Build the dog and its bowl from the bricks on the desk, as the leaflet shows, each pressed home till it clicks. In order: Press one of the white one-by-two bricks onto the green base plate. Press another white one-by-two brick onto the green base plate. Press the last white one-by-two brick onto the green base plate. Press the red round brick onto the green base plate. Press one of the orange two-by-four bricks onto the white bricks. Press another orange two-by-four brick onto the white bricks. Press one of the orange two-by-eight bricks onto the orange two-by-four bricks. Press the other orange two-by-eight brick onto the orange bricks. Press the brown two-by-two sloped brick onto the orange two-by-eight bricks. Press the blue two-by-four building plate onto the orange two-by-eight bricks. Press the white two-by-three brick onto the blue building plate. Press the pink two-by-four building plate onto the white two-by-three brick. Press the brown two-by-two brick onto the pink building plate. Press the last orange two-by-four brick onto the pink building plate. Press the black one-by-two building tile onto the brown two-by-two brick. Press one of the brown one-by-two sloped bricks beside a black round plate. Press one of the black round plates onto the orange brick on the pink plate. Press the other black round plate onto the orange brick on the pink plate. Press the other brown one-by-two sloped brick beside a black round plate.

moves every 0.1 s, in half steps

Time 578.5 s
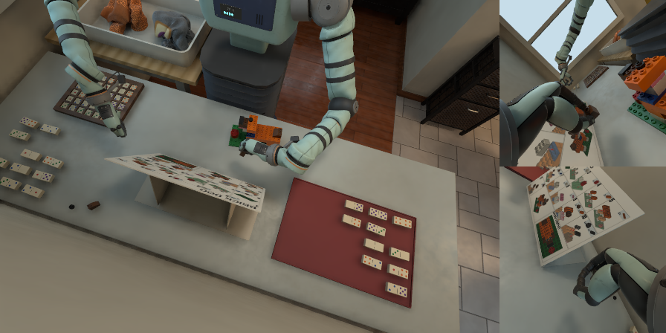C566 R399682355508600499529497404000t515534590i516541591m506538553e368613443 L501681341463590522586542471004t514472604i513450605m506462553e582664377

R442506487503532499500 Lt501485495
R441506484503532499500
R443506485500532500500
R445506486500532500500e502502492
R447504487502530501500
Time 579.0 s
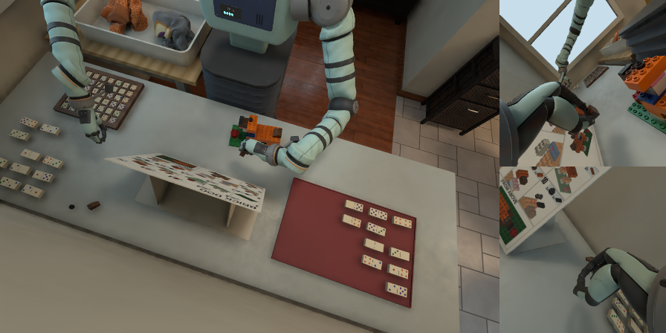C566 R385684351509600499501499400000t515534590i516541591m506538553e368614442 L501681341463590522586542471004t513472604i513450605m506462553e582664377

R450504488502528501500
R464502492500522500500
R480500495500514500500
R492498498
hold
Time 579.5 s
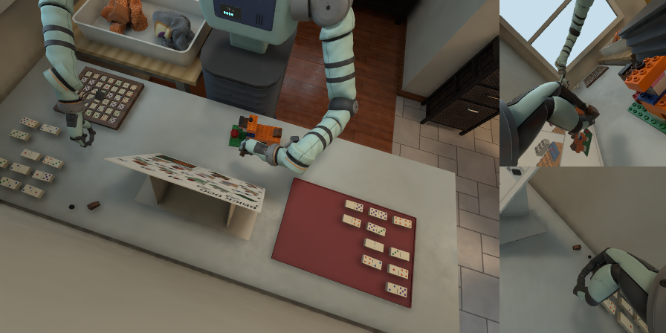C566 R375686349509600498482500402000t515534590i516541591m506538553e369615441 L501681341463590522586542471004t513472604i513450605m506462553e582664377

hold
hold
hold
R504498502
R506498501
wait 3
R501494503
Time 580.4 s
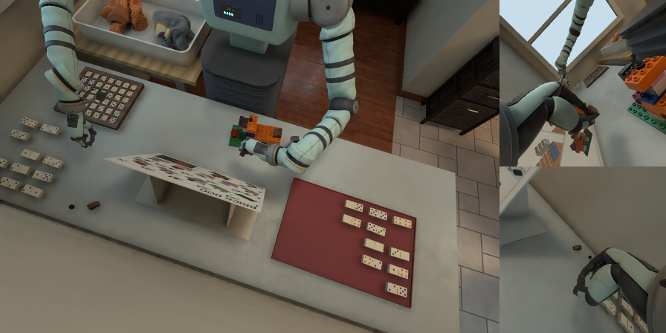C566 R375686348509600498482500402000t515534590i516541591m506538553e369615441 L501681341463590522586542471004t513472604i513450605m506462553e582664377

L502496501
Re496504498 Le502508492
R502494501e496508500 L501496503e506516487
Re493510501 Le507520485
Re493510501 L502492501e507522484
